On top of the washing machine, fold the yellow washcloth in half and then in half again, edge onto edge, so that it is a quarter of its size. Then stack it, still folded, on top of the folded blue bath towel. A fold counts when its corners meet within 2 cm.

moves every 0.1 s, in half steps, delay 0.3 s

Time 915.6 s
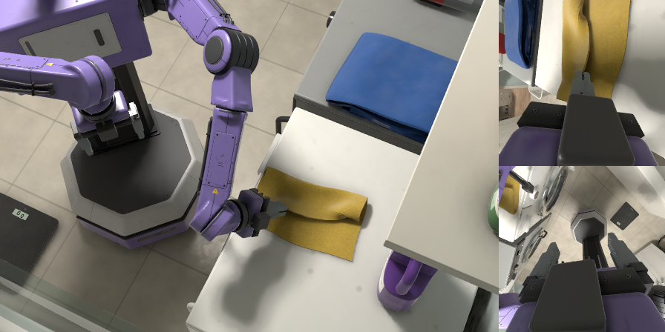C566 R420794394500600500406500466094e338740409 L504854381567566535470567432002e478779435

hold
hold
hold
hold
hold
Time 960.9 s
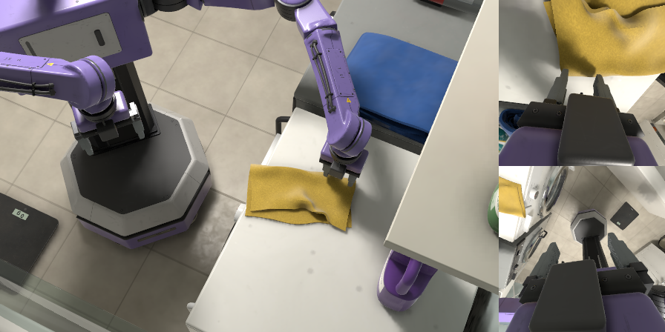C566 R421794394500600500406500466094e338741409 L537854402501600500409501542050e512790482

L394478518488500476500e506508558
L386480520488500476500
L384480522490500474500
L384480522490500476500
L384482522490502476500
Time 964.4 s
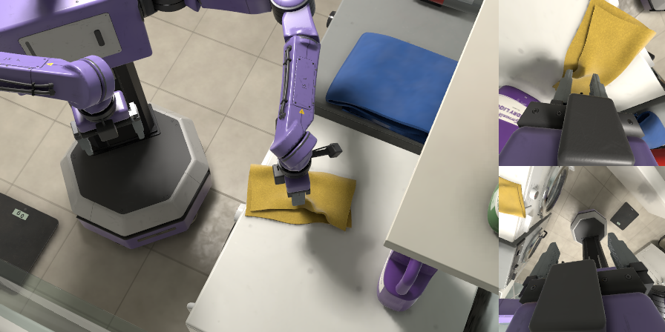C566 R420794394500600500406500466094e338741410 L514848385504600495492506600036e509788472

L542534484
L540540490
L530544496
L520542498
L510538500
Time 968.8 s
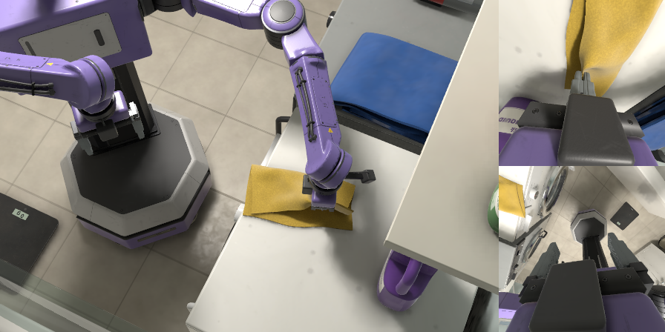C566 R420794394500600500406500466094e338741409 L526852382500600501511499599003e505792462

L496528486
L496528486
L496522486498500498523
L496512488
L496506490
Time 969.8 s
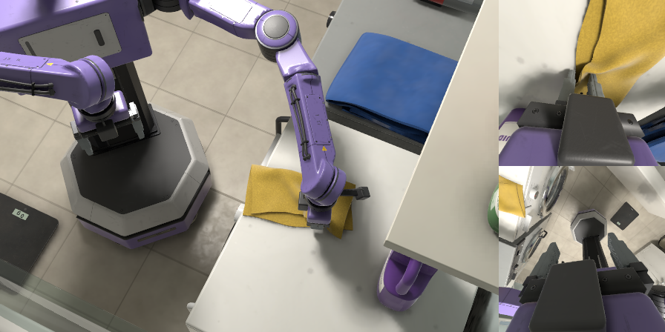C566 R420794394500600500406500466094e338741409 L524860376501600500511500599026e502795456

L494488480
L492486476
L490482484500500500524
L482474496
L478466510
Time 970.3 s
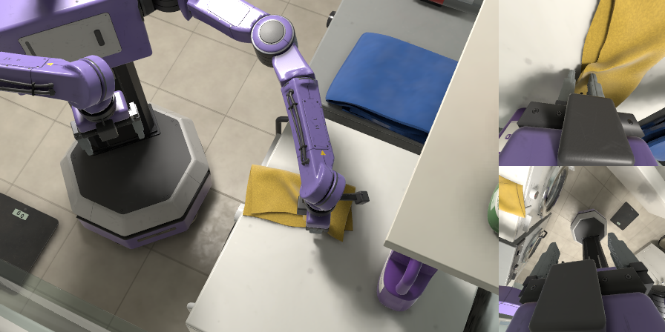C566 R420794394500600500406500466094e338741409 L523858372500600500511499599026e500795452

L472462518
L470466528500504500539e524484538
L468474538500508500500e530492550
L466484554500514500500
L464490568500518502500
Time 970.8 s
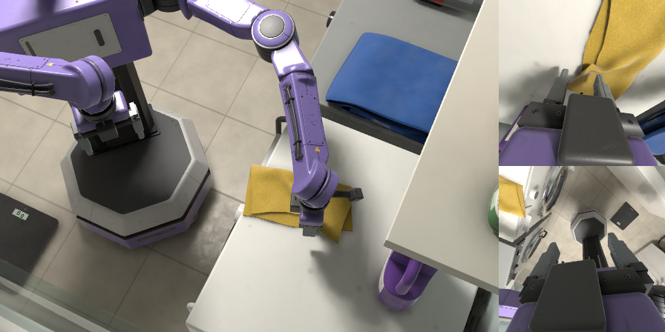C566 R420794394500600500406500466094e338741409 L518852374501600500511500599070e502791456

L464496572502520502500
L468500564502518502500
L478500544502514500500
hold
L496500508
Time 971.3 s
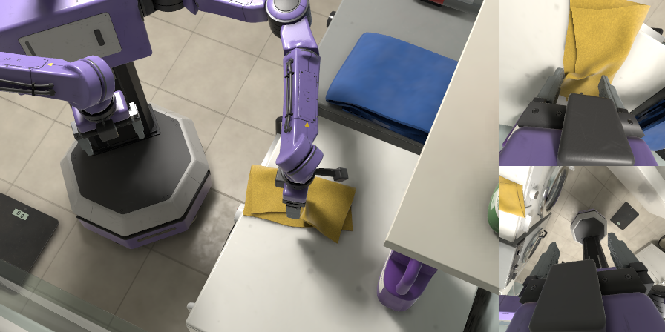C566 R421794394500600500406500466094e338741409 L511850387501600500523500597070e509790471

hold
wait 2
L510500500500484500468
L522502498500470500500
L532502498500458500500
L532500496500456500500
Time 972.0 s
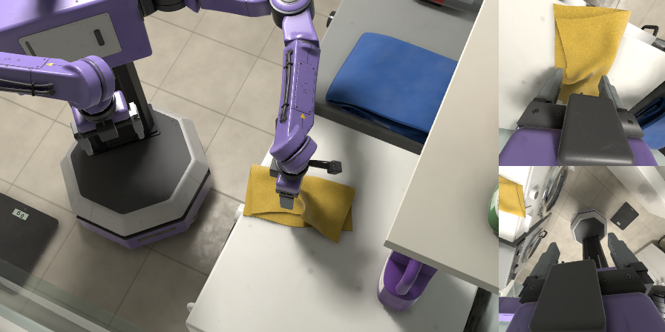C566 R420794394500600500406500466094e338740409 L509850390501600500526499596070e510790474

L532500498500456500500
L532500498500458500500e498502496
L532502498498456500500e500506496
L532502498498456500500
L532502498500456500500
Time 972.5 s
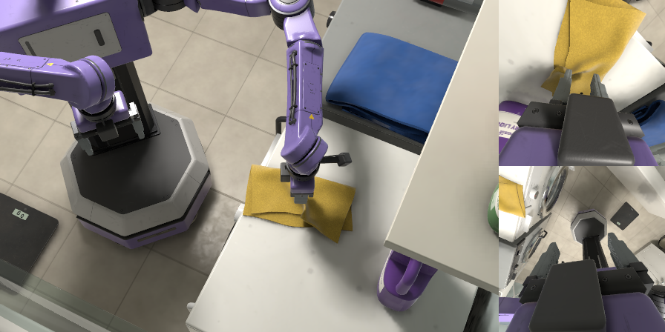C566 R421794394500600500406500466094e338741409 L516850390500600501496499600038e509789472

L532500498500458498500
L532500498500456498500
L532500496500456498500
L532500496500456500500
L532500498500458500500
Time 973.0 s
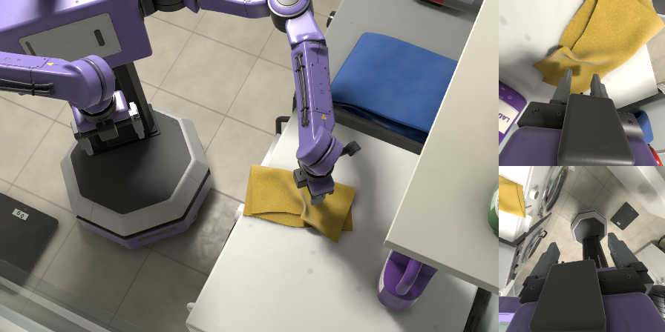C566 R421794394500600500406500466094e338741409 L523850389500600500463500593038e509789471

L532500498500458500500
L532500498500456500500
L532500498500456500500
L532500498498456498500e498506488
L532502498498458498500
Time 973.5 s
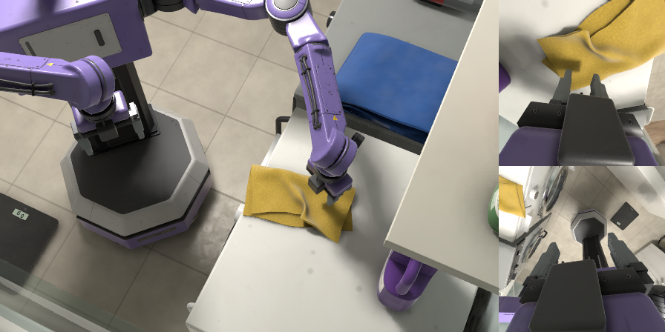C566 R421794394500600500406500466094e338741409 L530851388500600501435500576038e508788468

L530502498500458498500
L530502498500456500500
L528504496500456500500
L526510498500460500500
L522516498500466498500
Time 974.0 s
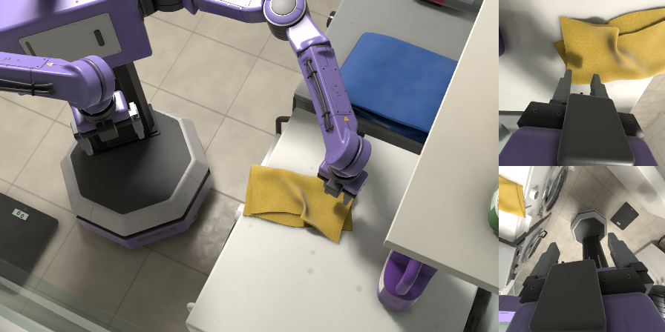C566 R421794394500600500406500466094e338741409 L538851388500600501412500547038e506789465

L518522500500478498500
L510528498
L506534500
L502538500
L502536500
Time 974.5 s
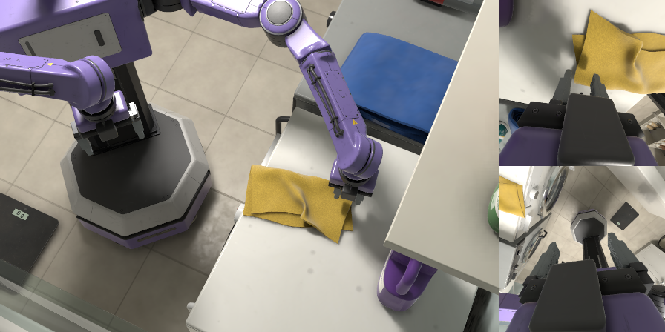C566 R421794394500600500406500466094e338741409 L543855388501600501403500526038e505790462

L500534500498500500490
L498524500
L496512500500500500491
L492502502
L490502504500500500490
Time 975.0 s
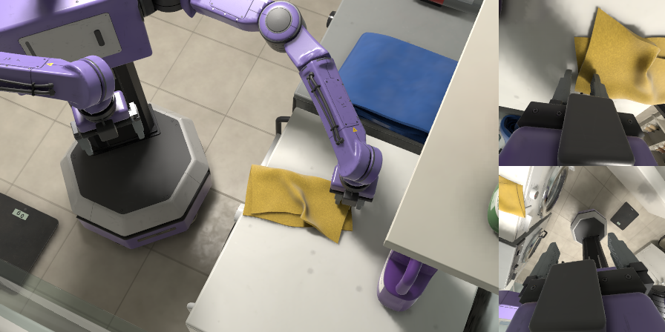C566 R421794394500600500406500466094e338741409 L543862387501600500404501526028e505793461

L488502504
L488504506500500500495
L486504504500500500495
L488504504
L490502502
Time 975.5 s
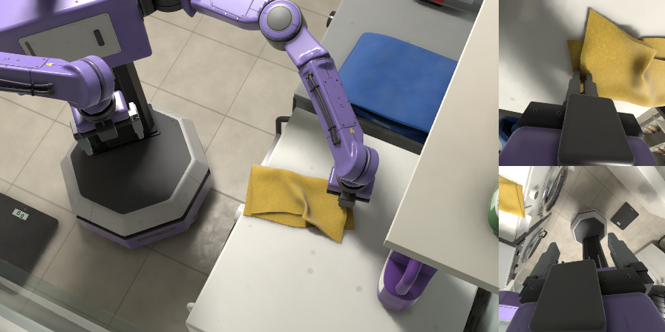C566 R420794394500600500406500466094e338741409 L541862388501600500404501526004e506792463

L496500502500500502500
L498490502492500504500e510504526
L500480504482500506500
L500472508474500508500
L502470510472498508500
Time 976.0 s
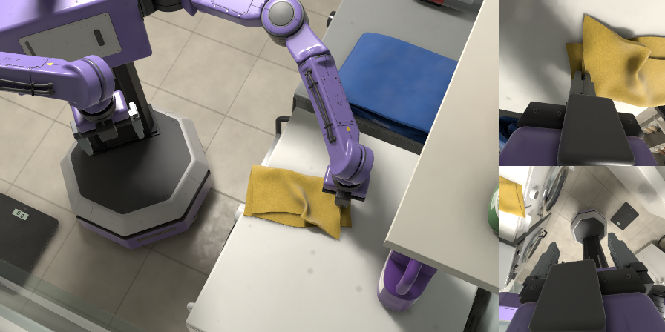C566 R420794394500600500406500466094e338741409 L539862388501600500404501526004e507792465

L502476514476494506500
L502484518482490504500
L504492522486488504500
L504494524488488504500
L504500526490488504500
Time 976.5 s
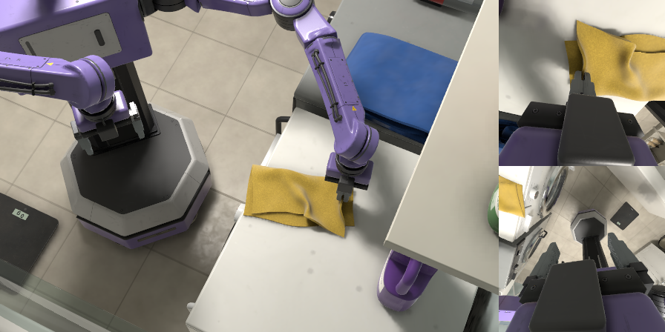C566 R420794394500600500406500466094e338741409 L539857390496598482403501524004e511792479

L502502524492490502500
L502508520494490502500
L502512516498492500500
L502512512500494500500
hold
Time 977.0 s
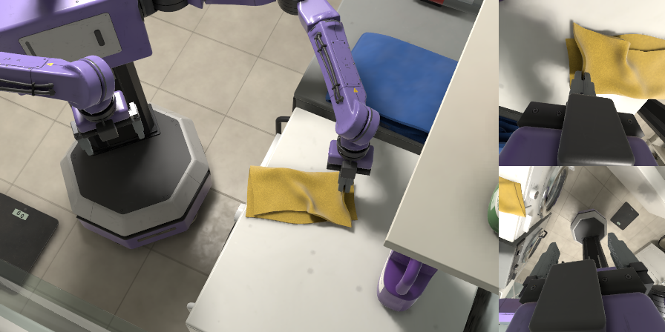C566 R421794394500600500406500466094e338741409 L540856396496596474401500516004e513792488

hold
hold
L500506500508500500500
L500510500514500498522
L502510500514500498500
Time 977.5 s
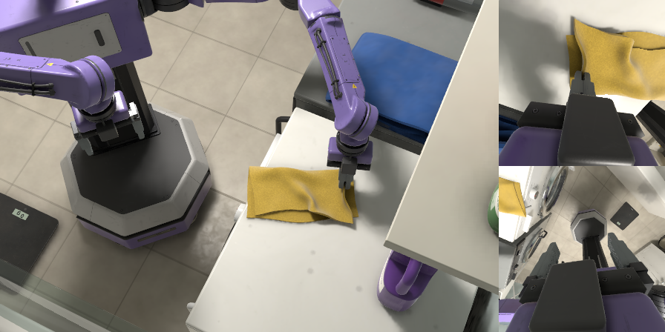C566 R420794394500600500406500466094e338741409 L541858397497596473401500513004e513793490

L504504498
L508500498
L508500500
L508500500
L506498500
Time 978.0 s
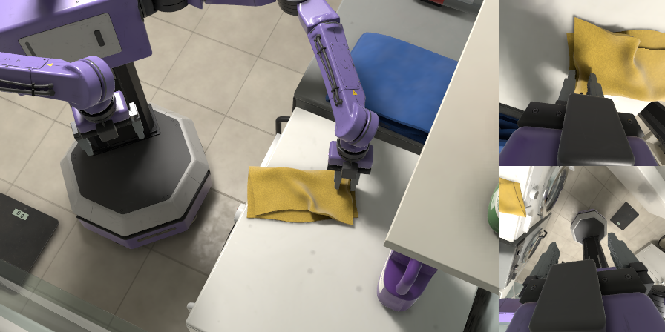C566 R420794394500600500406500466094e338741409 L541860397498598480401500513026e513792486

L508488498502500500500
L508476498
L508468496504500500500
L506468490506500498512
L504474478506498498500
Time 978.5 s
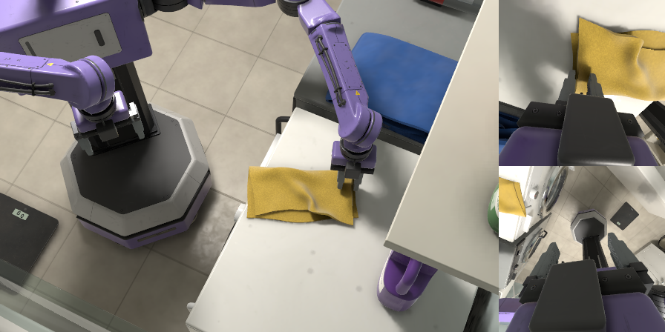C566 R421794394500600500406500466094e338741409 L544857397498598481401500513026e512792484

L500482462
L496488450504496500500
L494494444504496500500
L492496444504496500500
L492498450504496498500
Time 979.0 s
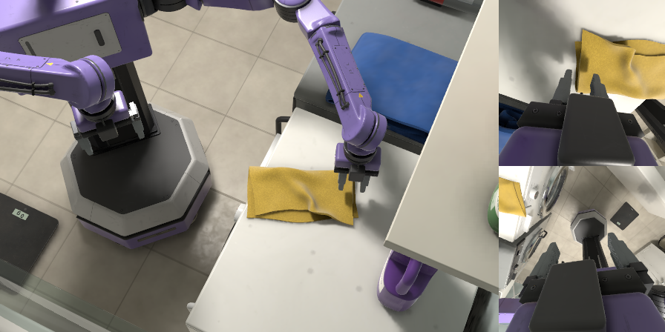C566 R420794394500600500406500466094e338741409 L544853391498599484401500511038e511789476

L496498466
L498498484
hold
hold
hold
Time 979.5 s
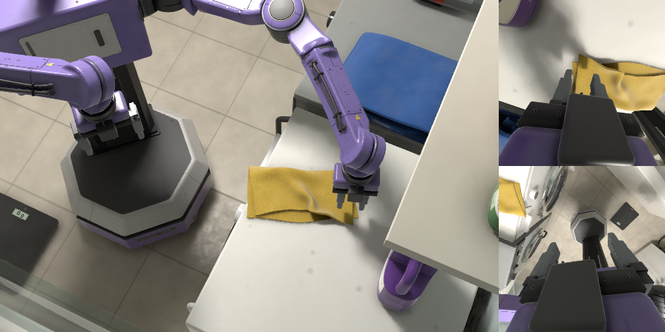C566 R420794394500600500406500466094e338741409 L543852382499599487400500509038e506789464

L504518504510496500500
L506536506520494498500
L506544506520494498500
L504540502512496498500e486526470
L502534502
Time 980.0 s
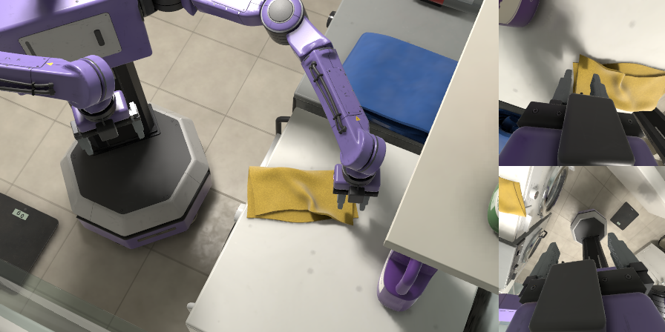C566 R420794394500600500406500466094e338741409 L543856383500600493400500507038e505790461

L500532504502500500491
L498522502500500500500
L496510500500500500483
L492502500
L490502500500500500490
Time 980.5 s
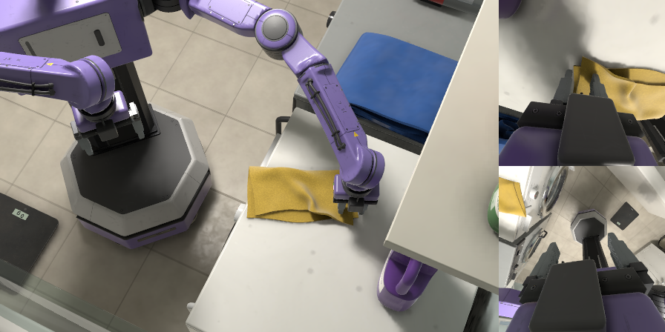C566 R421794394500600500406500466094e338741409 L544862383500600497400500506028e503795457

L488502500
L486504502500500500495
L486504502500500500495
L490510504
L494508502
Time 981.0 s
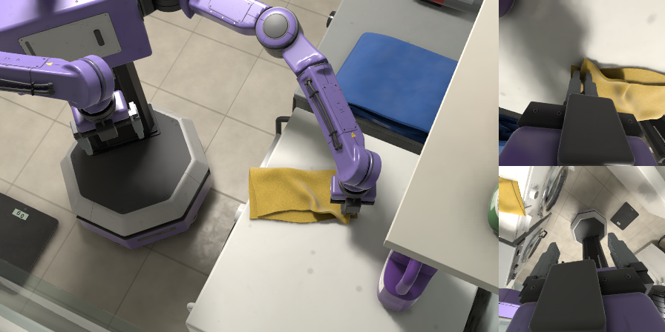C566 R420793394500600500406500466094e338741409 L541861383500600496400500506003e504794459

L496502502
L498488504494500502500
L498472506486500502500
L500458508476500502500
L500450512470498502500
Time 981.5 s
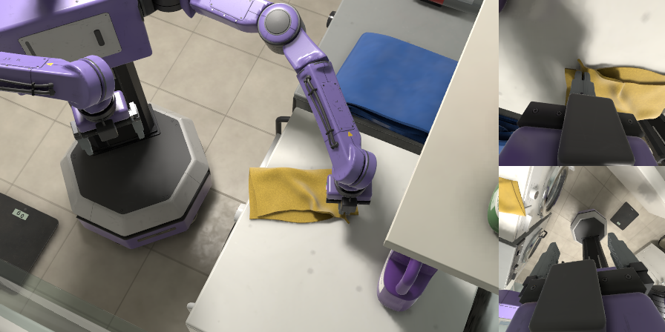C566 R420794394500600500406500466094e338741409 L540862384500600496400501506003e505793461

L498446516464496502500
L496444520460494502500
L496446526456494502500
L496450534456494502500
L496454544456496502500
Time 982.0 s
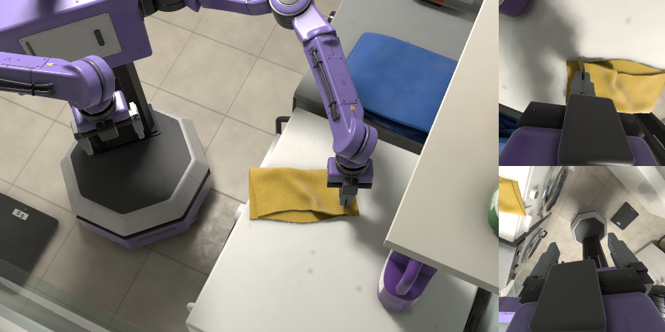C566 R420794394500600500406500466094e338741409 L540851386500596473400501503003e511789479

L496458554458498502500
L496466560460500502500
L496474564464500502500
L498490566468500500500
L500502566472500500500
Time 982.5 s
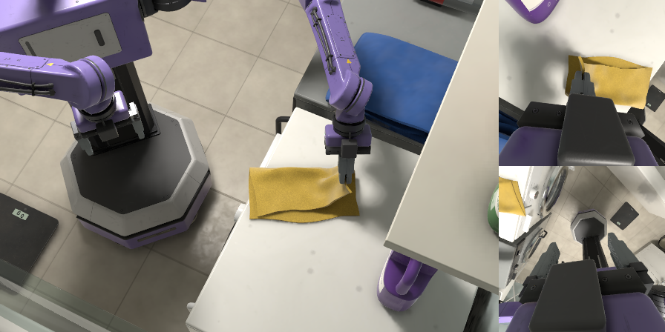C566 R421794394500600500406500466094e338741409 L539841396501583444400501500003e513795507

L502520560e472524574
L502534552492502502500e476518552
L502544542e482512536
L502544534e486512526
L502530522500500500500
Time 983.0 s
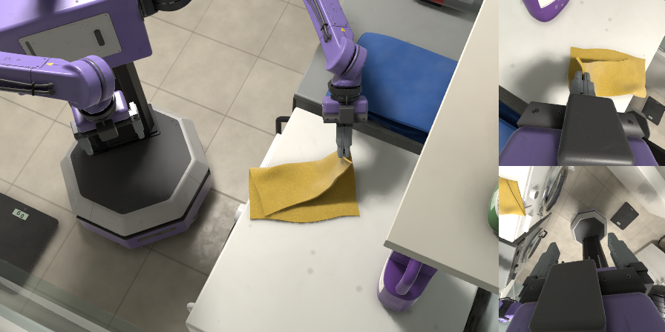C566 R420794394500600500406500466094e338741409 L539843410501571430400501500003e507802526

L500516512
hold
hold
hold
L506494482512494502500
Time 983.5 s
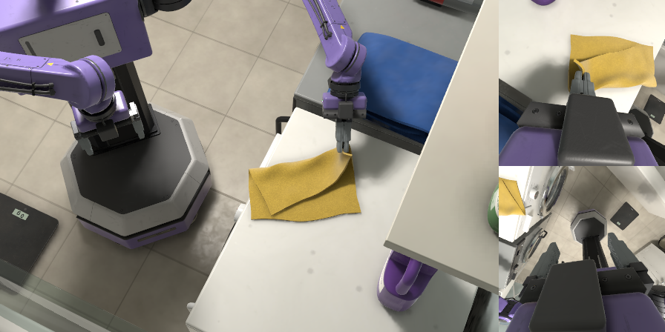C566 R421794394500600500406500466094e338741409 L539849415500571429400501501003e505804529

L512488466524488502500
L516490452534486502500
L514498448538486500500
L512510448538492500500
L510518450538496500500
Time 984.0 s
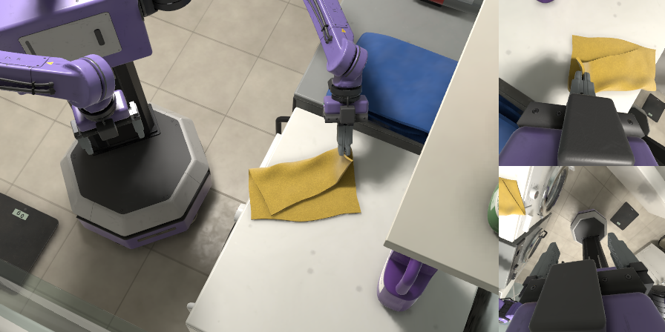C566 R421794394500600500406500466094e338741409 L541847410502578438400499495003e508801522

L508522456534498502500
L504522460532498502500
L502524466528500502500
L502526468526500500500
L502526470524500500500
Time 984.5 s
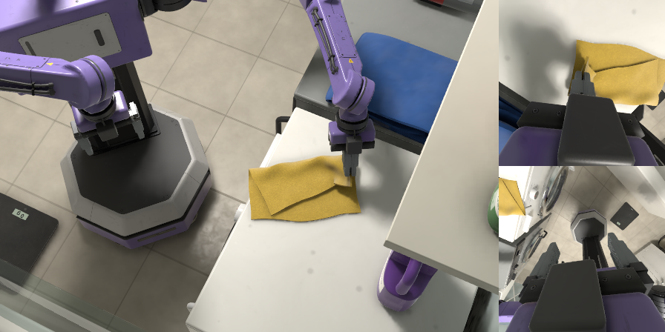C566 R421794394500600500406500466094e338741409 L543851399503593464400500492003e513794500

L500524470522500500500
L500516480516500502500
hold
hold
hold
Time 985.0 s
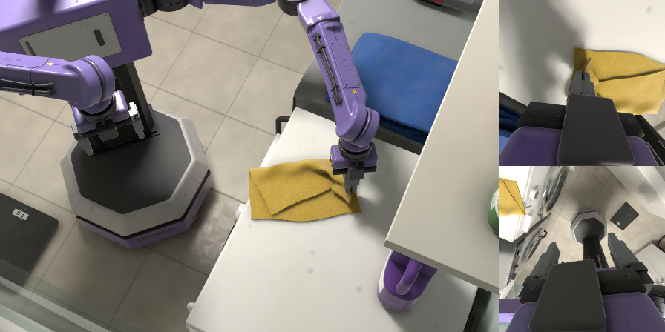C566 R420794394500600500406500466094e338741409 L543856393502598479400500492003e512791482

hold
hold
hold
R522516496494492494460
R546532492488484486460
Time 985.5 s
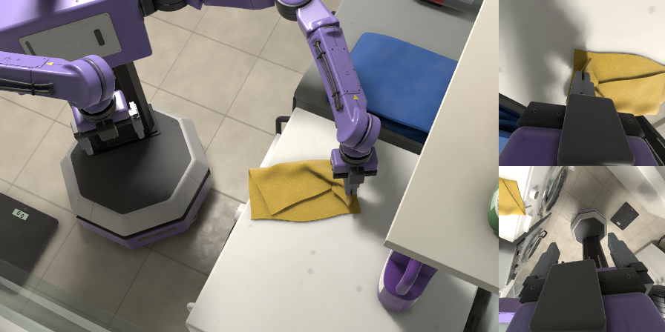C566 R421794394500600500406500466094e338741409 L544856393502598480400500492003e512791481

R568548490482476480460
R578554488480472476482
R582556486478470474500
R582556486478470472500
R584556486476470472500
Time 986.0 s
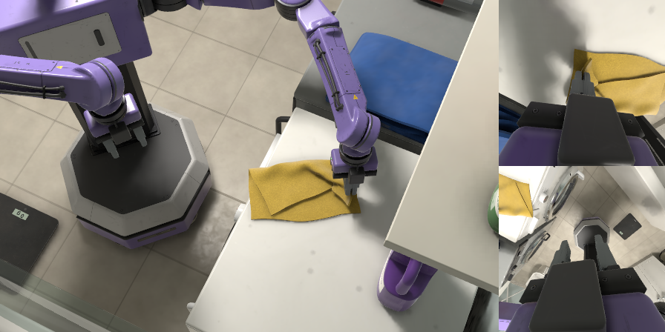C566 R430800392510599492411505455040e341744407 L544856393502598480400500492003e512791481

R584556486476470472500
R584556488478468474500e530530486
R584556490478468474500
R584554488478470472500
R584554490476470472500
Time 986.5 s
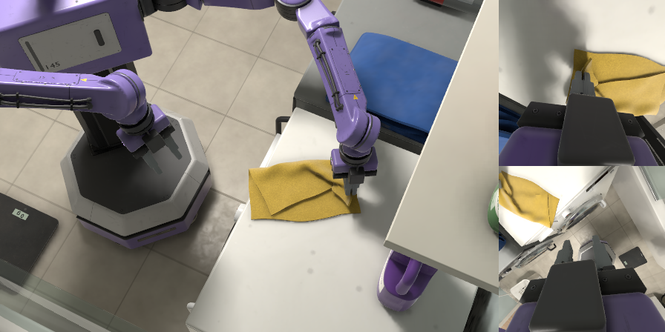C566 R448813389532593480425511434040e348750403 L544856393502598480400500492003e512791481

R584554490476470472500
R584554490476470472500
R584554488478470472500
R582552488478468474500
R582552490478468474500
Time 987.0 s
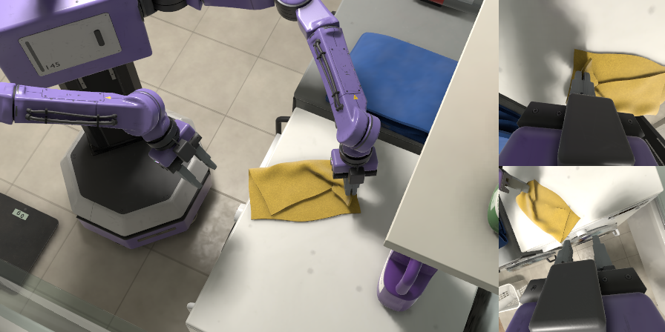C566 R467825387553581475445511417040e356759400 L544856393502598480400500492003e512791481

R582552492476468472500
R580554492478470472500
R576552494478472474500
R564548494484478480500
R550544494490486488500
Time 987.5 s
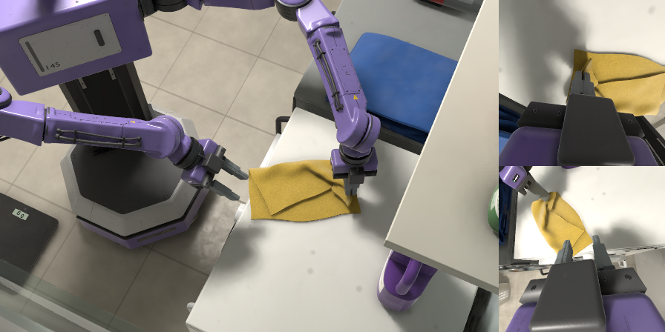C566 R486838385575563479469504405040e365773398 L544856393502598480400500492003e512791481

R540542492e530560510
R534542492e530564510
R532544490498500498500
R530544490
R530544492
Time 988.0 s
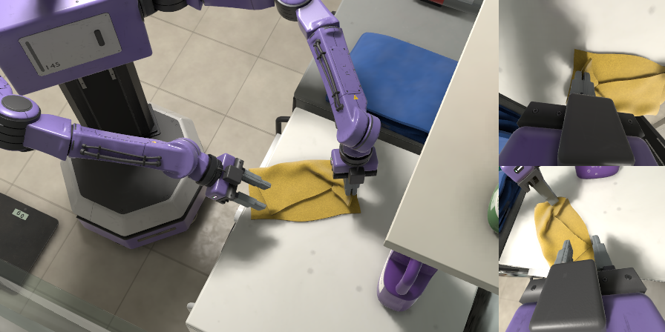C566 R496847384580557482478500402040e373787400 L544856393502598480400500492003e512791481

R528540492
R518528494
hold
R502502498
hold
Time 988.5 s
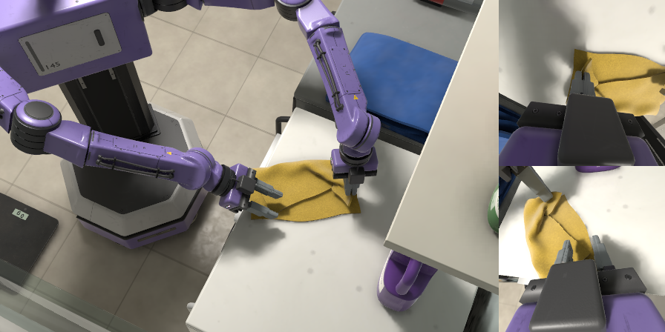C566 R502856382581556482478500402040e379798405 L544857393502598480400500492003e512791481

hold
R500508502500500500494e496514498
R500516502e496518500
R500522502e498524502
R500520502500500500491e500524502
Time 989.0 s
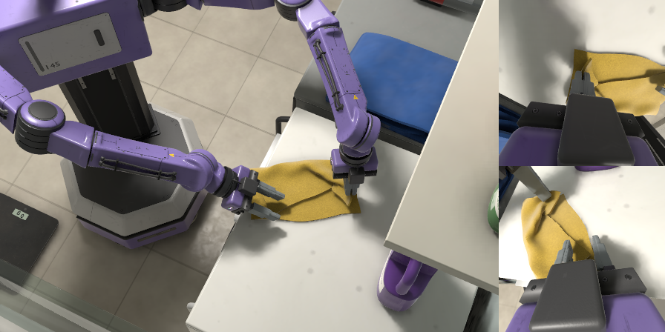C566 R503857382581556482478500402034e379799405 L544857393502598480400500492003e512791481

R500514504e502516502
R500508506500500500490e500512500
R502502508500500500490e502504502
R502502510500500500494e498506500
R502502512
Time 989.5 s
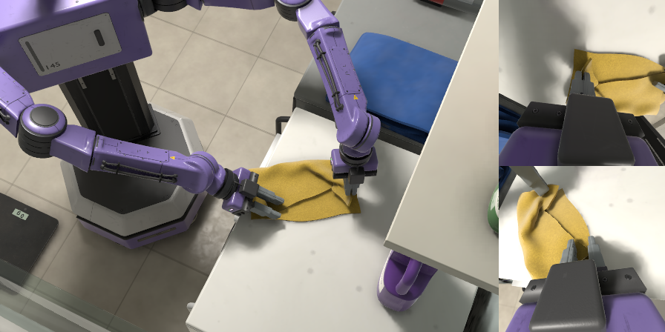C566 R503860383581556481478500402015e379804405 L544856393502598479400500492003e512791481

R502504512500500500495
R502502512
R502502512
hold
R502500506
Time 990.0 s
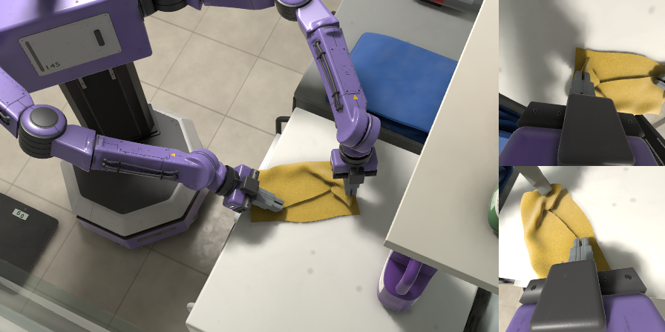C566 R503860385581555481478500403003e379804406 L543856393502598480400500492003e512791481

R500490502 L500496502496500498500
R500480502 L500490506492500498500
R498472500e492490490 L500486508490498498500
R496468502e492486488 L498484510488500500500
R492468502500500500490 L498484510488500500500
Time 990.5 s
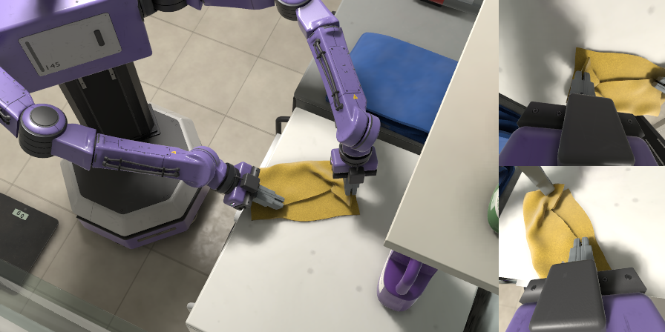C566 R503859386581556481478500403003e379803405 L544856393502597478400501492003e512791483

R488468502 L498484512488500500500
R486470504 L498484514488500500500
R486474504 L498484514490500500500
R490482504 L500488510
hold
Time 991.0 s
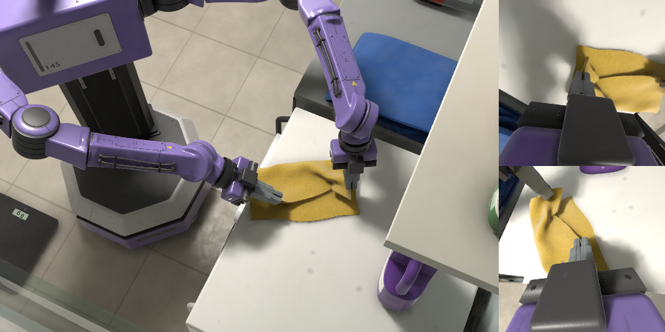C566 R502852386581556481478500402003e377798402 L543852395503595469400500492003e513792491

hold
hold
hold
R488498496502504502500
R476498494502508504500 L498498496
